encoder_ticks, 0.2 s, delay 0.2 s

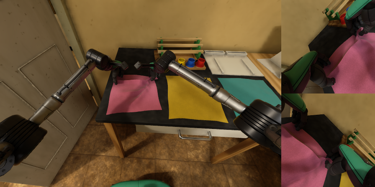R joints 59 26 -58 82 29 -66 43, 633 -96 813, 2 0 -100, 100 8 2, 0, tips 17 45 119, 20 59 124, 4 61 124, -13 61 122, -28 62 109. L joints 54 19 -43 74 33 -64 13, 648 85 816, 2 0 -100, -94 35 -2, 47, tips 14 -10 125, 21 -70 125, 4 -74 126, -13 -71 121, -28 -76 109. Torso joints 233. Base. Head -3 42. Camera 140 -4 1280, 64 -4 -76, -5 -100 1
2721,2348,1388,2976,2378,1296,2541,0,17,45,119,20,59,124,4,61,124,-13,61,122,-28,62,109,2662,2261,1562,2893,2425,1324,2200,47,14,-10,125,21,-70,125,4,-74,126,-13,-71,121,-28,-76,109,233,0,0,2048,2014,2526

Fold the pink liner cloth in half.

2720,2346,1387,2968,2380,1298,2540,0,18,57,114,21,45,119,4,54,122,-13,56,122,-28,58,109,2659,2260,1561,2887,2423,1332,2199,39,15,-11,125,21,-62,125,4,-69,125,-13,-62,121,-28,-68,109,232,0,0,2048,2014,2526
